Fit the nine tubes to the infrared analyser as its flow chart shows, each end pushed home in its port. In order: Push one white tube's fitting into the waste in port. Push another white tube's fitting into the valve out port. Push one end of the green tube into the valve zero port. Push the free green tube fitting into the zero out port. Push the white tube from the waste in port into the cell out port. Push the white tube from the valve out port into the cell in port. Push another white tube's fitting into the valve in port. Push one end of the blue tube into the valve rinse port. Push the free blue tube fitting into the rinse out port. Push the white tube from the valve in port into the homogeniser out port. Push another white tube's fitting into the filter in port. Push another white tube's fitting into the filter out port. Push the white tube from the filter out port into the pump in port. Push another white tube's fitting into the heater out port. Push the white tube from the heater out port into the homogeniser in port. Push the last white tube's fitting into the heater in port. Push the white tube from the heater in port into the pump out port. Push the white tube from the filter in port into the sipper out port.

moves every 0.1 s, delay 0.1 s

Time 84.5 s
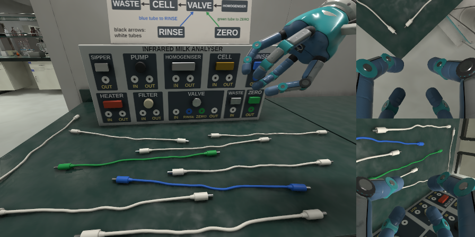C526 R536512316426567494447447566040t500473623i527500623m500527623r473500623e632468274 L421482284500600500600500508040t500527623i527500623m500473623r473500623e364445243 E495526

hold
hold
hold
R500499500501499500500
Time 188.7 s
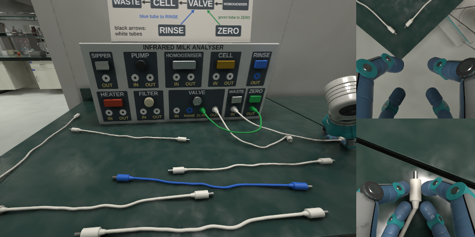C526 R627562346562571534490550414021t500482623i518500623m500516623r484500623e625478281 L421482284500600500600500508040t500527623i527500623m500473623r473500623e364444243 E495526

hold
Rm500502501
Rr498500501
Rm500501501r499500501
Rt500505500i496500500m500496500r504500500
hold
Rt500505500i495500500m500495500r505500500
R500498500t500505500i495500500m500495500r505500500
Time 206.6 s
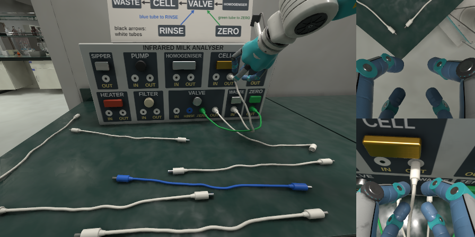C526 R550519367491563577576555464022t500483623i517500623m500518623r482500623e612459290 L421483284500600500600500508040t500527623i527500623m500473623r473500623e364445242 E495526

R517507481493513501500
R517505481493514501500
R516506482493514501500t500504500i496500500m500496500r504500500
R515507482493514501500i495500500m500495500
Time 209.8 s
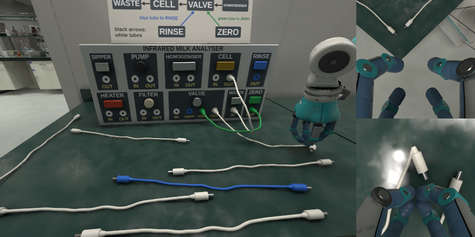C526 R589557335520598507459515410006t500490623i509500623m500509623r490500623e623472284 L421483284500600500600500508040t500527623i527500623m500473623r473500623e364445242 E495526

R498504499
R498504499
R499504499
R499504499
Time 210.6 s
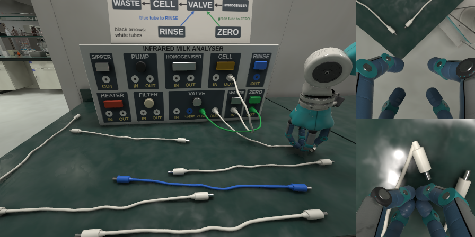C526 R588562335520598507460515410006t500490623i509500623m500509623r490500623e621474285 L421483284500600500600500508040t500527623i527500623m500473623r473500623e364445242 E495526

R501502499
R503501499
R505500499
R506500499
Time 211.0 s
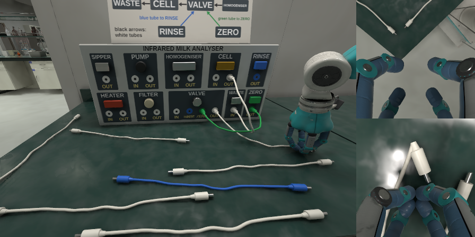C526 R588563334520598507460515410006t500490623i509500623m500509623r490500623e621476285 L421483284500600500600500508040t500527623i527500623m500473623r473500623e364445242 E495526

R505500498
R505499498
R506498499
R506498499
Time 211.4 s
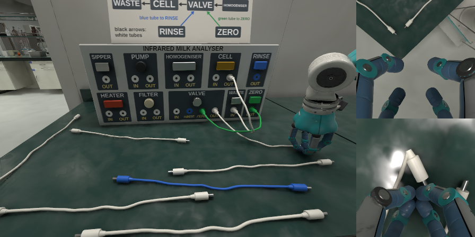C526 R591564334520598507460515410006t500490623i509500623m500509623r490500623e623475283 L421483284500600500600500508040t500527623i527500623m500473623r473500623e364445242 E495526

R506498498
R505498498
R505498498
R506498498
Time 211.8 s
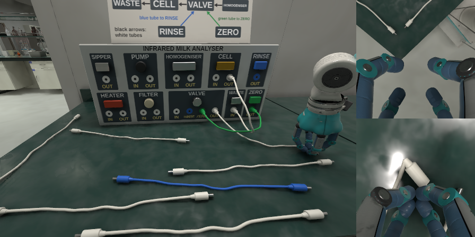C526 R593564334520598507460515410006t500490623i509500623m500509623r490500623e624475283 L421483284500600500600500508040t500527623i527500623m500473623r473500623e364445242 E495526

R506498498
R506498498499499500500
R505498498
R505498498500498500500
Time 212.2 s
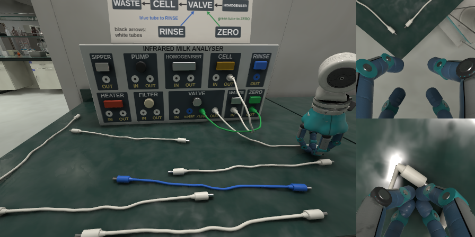C526 R596564333520598506460514409006t500490623i509500623m500509623r490500623e625475281 L421483284500600500600500508040t500527623i527500623m500473623r473500623e364445242 E495526

R505498498
R506498498500498500500
R506499498500498500500
R505499498500498500500
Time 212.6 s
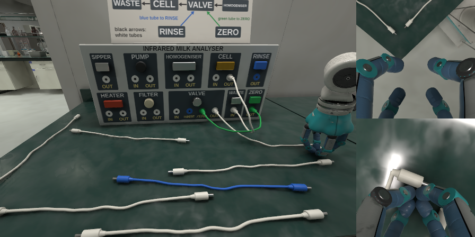C526 R598564332519598507463514408006t500490623i509500623m500509623r490500623e627474280 L421483284500600500600500508040t500527623i527500623m500473623r473500623e364445242 E495526

R505498499500498500500
R506498499500498500500
R506499499500498500500
R506499499500498500500
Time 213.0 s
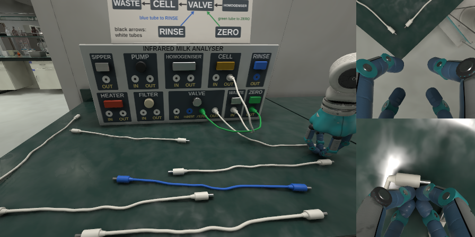C526 R601564332519598508466514407006t500490623i509500623m500509623r490500623e628474279 L421483284500600500600500508040t500527623i527500623m500473623r473500623e364445242 E495526

R506498499501497500500
R506497499501497500500
R505498499500497500500
R505498500500497500500
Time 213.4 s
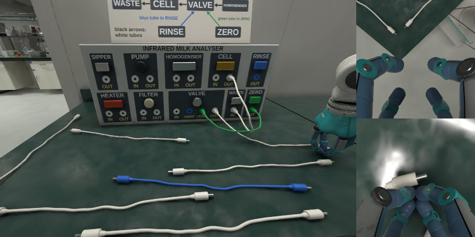C526 R603564332519598509470514406006t500490623i509500623m500509623r490500623e629473277 L421483284500600500600500508040t500527623i527500623m500473623r473500623e364445243 E495526

R506498500500496500500
R506498500500496500500
R505498500500496500500
R505498501500496500500
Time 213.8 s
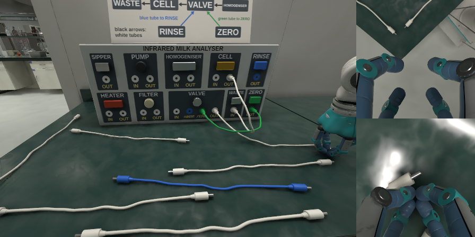C526 R606564332518598510476514404006t500490623i509500623m500509623r490500623e630473276 L421483284500600500600500508040t500527623i527500623m500473623r473500623e364445242 E495526

R506498501500496500500
R506498501500496500500
R505498501500497500500
R504498503500497500500
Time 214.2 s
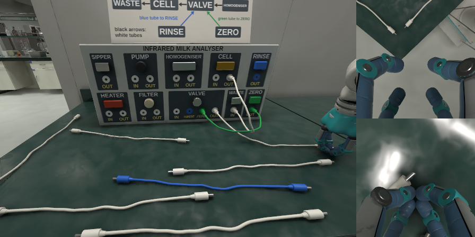C526 R608564333518598511481514403006t500490623i509500623m500509623r490500623e631473275 L421483284500600500600500508040t500527623i527500623m500473623r473500623e364445242 E495526

R504498504500497500500
R504499504500497500500
R504498504500498500500
R503498504500498500500
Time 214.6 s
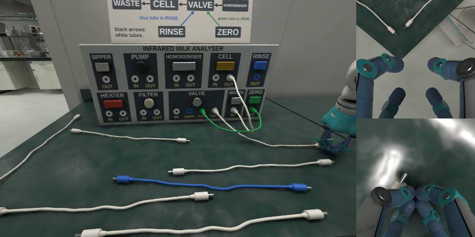C526 R610564335517598511485514402006t500490623i509500623m500509623r490500623e631473275 L421483284500600500600500508040t500527623i527500623m500473623r473500623e364445242 E495526

R502498503500498500500
R502498502501498500500
R502498501
R501498500500500500500
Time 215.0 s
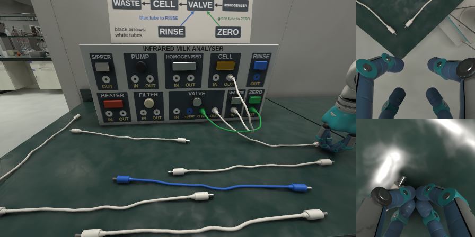C526 R611564336517598512488514402006t500490623i509500623m500509623r490500623e631473275 L421483284500600500600500508040t500527623i527500623m500473623r473500623e364445242 E495526

hold
hold
hold
hold
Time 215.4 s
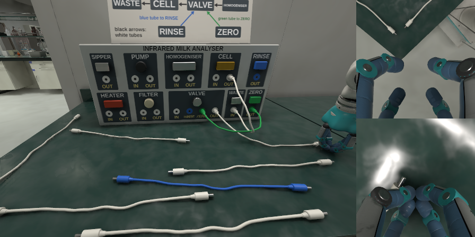C526 R611564337517598512488514402006t500490623i509500623m500509623r490500623e631473275 L421483284500600500600500508040t500527623i527500623m500473623r473500623e364445242 E495526

hold
R500489498
R501481496
R500482497502503496500
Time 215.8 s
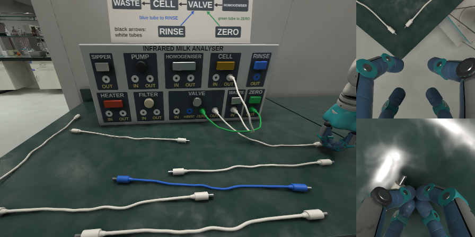C526 R611561336517598512488514402006t500490623i509500623m500509623r490500623e631472275 L421483284500600500600500508040t500527623i527500623m500473623r473500623e364445242 E495526

R498488498503507493500t500496500i504500500m500504500r496500500
R496492499504509491500t500492500i509500500m500508500r492500500
R496494500504509490500i508500500m500508500e492497510
R496494500504509490500
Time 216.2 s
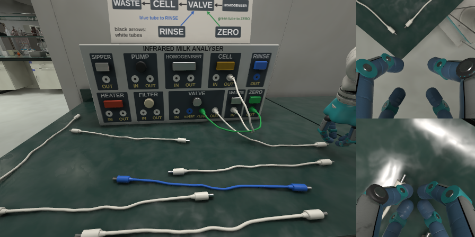C526 R610557336529595515480521404015t500485623i514500623m500514623r486500623e631470275 L421483284500600500600500508040t500527623i527500623m500473623r473500623e364445242 E495526

R497494500504509490500
R496496500504509490500
R495496502505509490500
R494496503505509489500
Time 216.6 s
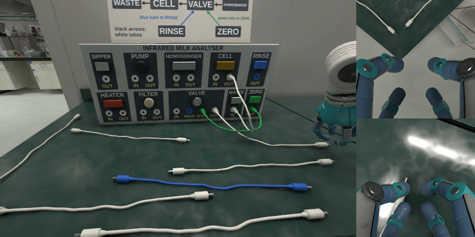C526 R609555336545588515471530409022t500482623i518500623m500518623r482500623e626470280 L421483284500600500600500508040t500527623i527500623m500473623r473500623e364445243 E495526

R494497504504510489500
R493498504504510490500
R492498505504509490500
R492498506504508491500
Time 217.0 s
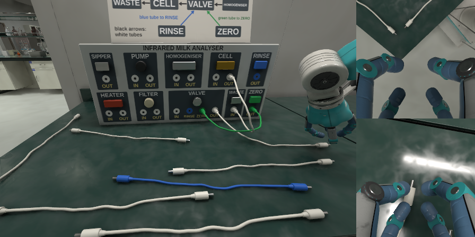C526 R606554338560579513464542417022t500482623i518500623m500518623r482500623e619473287 L421483284500600500600500508040t500527623i527500623m500473623r473500623e364445242 E495526

R493498506503507492500
R494498505502505494500
R496498503502503496500
R498498501501502498500
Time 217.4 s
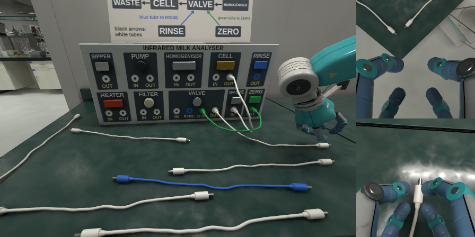C526 R604554340569571510461549422022t500482623i518500623m500518623r482500623e611477292 L421483284500600500600500508040t500527623i527500623m500473623r473500623e364445242 E495526

hold
hold
hold
hold
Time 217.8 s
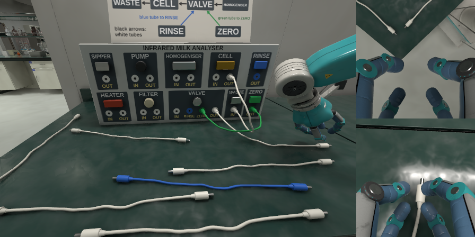C526 R603554341570571509460550423022t500482623i518500623m500518623r482500623e610477293 L421483284500600500600500508040t500527623i527500623m500473623r473500623e364445242 E495526

hold
hold
hold
hold
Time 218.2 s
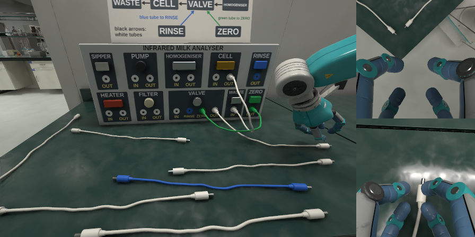C526 R603554341570571509460550423022t500482623i518500623m500518623r482500623e610477293 L421483284500600500600500508040t500527623i527500623m500473623r473500623e364445242 E495526

hold
hold
hold
hold
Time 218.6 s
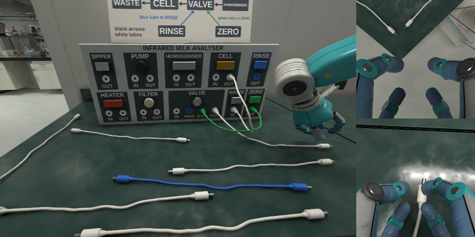C526 R603554341570571509460550423022t500482623i518500623m500518623r482500623e610477293 L421483284500600500600500508040t500527623i527500623m500473623r473500623e364445242 E495526

hold
hold
hold
hold
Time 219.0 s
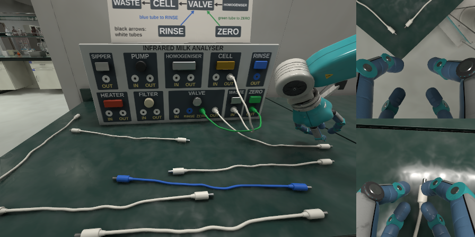C526 R603554341570571509460550423022t500482623i518500623m500518623r482500623e610477293 L421483284500600500600500508040t500527623i527500623m500473623r473500623e364445242 E495526

hold
hold
hold
hold
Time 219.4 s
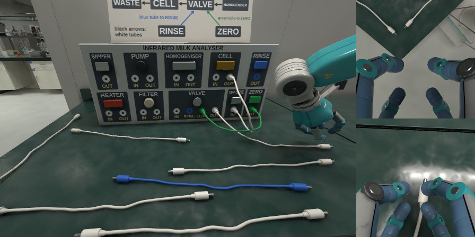C526 R603554341570571509460550423022t500482623i518500623m500518623r482500623e610477293 L421483284500600500600500508040t500527623i527500623m500473623r473500623e364445242 E495526

hold
hold
hold
hold
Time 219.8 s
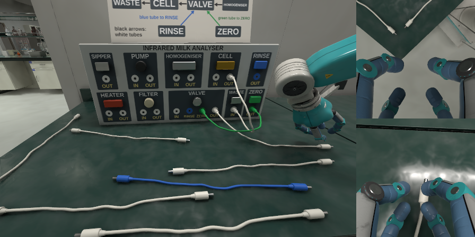C526 R603554341570571509460550423022t500482623i518500623m500518623r482500623e610477293 L421483284500600500600500508040t500527623i527500623m500473623r473500623e364445242 E495526

hold
hold
hold
hold
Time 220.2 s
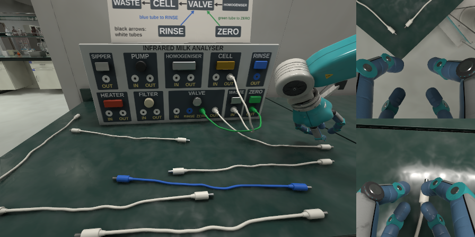C526 R603554341570571509460550423022t500482623i518500623m500518623r482500623e610477293 L421483284500600500600500508040t500527623i527500623m500473623r473500623e364445242 E495526

hold
hold
hold
hold
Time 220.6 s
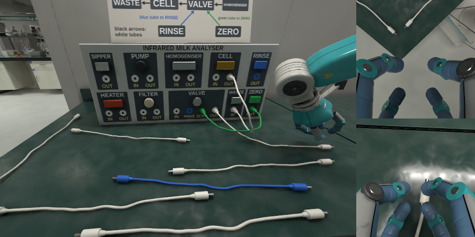C526 R603554341570571509460550423022t500482623i518500623m500518623r482500623e610477293 L421483284500600500600500508040t500527623i527500623m500473623r473500623e364445242 E495526

hold
hold
hold
hold
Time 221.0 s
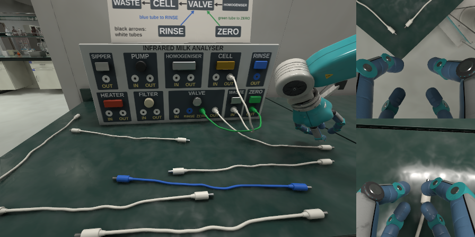C526 R603554341570571509460550423022t500482623i518500623m500518623r482500623e610477293 L421483284500600500600500508040t500527623i527500623m500473623r473500623e364445242 E495526

hold
hold
hold
hold
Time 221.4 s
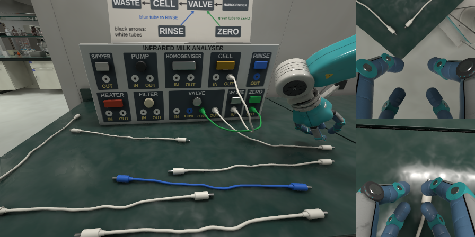C526 R603554341570571509460550423022t500482623i518500623m500518623r482500623e610477293 L421483284500600500600500508040t500527623i527500623m500473623r473500623e364445242 E495526

hold
hold
hold
hold
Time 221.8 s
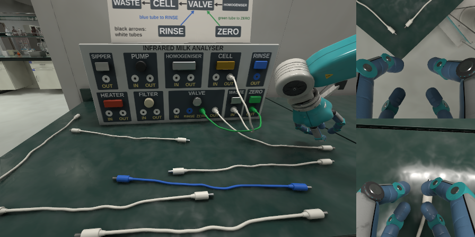C526 R603554341570571509460550423022t500482623i518500623m500518623r482500623e610477293 L421483284500600500600500508040t500527623i527500623m500473623r473500623e364445242 E495526

hold
hold
hold
hold
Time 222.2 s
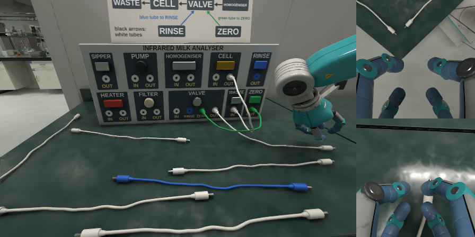C526 R603554341570571509460550423022t500482623i518500623m500518623r482500623e610477293 L421483284500600500600500508040t500527623i527500623m500473623r473500623e364445242 E495526

hold
hold
hold
hold
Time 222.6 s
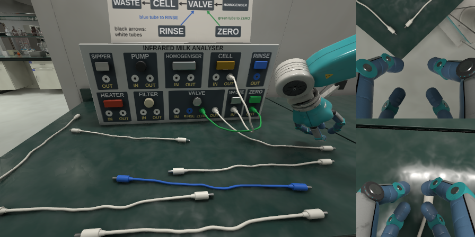C526 R603554341570571509460550423022t500482623i518500623m500518623r482500623e610477293 L421483284500600500600500508040t500527623i527500623m500473623r473500623e364445242 E495526

hold
R500500499500501500500
R501502498500502500500
R501503498500502500500
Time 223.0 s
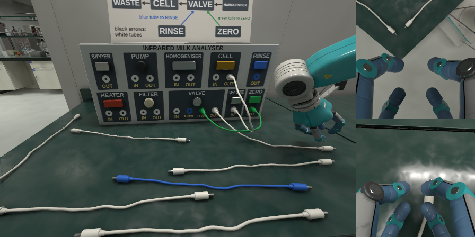C526 R603554341570571509460550423022t500482623i518500623m500518623r482500623e610477293 L421483284500600500600500508040t500527623i527500623m500473623r473500623e364445242 E495526

R501504498501503500500
R501504497501503500500
R501503497500503500500
R500503498500503500500
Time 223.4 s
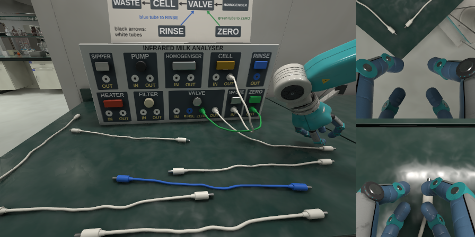C526 R604557340571571506456550425022t500482623i518500623m500518623r482500623e609480293 L421483284500600500600500508040t500527623i527500623m500473623r473500623e364445242 E495526

R500503498500503500500
R501503497500503500500
R501503498
R500504499
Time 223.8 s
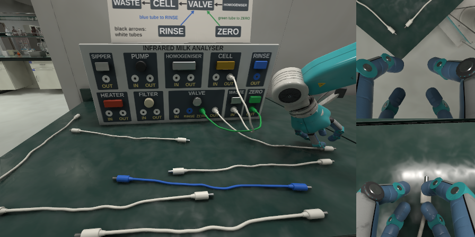C526 R604559339571571503453550427022t500482623i518500623m500518623r482500623e608481293 L421483284500600500600500508040t500527623i527500623m500473623r473500623e364445242 E495526

R500504499
R500504499
R501504499
R501498499
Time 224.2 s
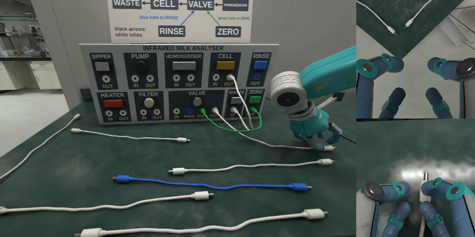C526 R604561339571571503453550427019t500482623i518500623m500514621r482500623e608483294 L421483284500600500600500508040t500527623i527500623m500473623r473500623e364445243 E495526

Rm500505503
R500496500
Rm500501501
hold
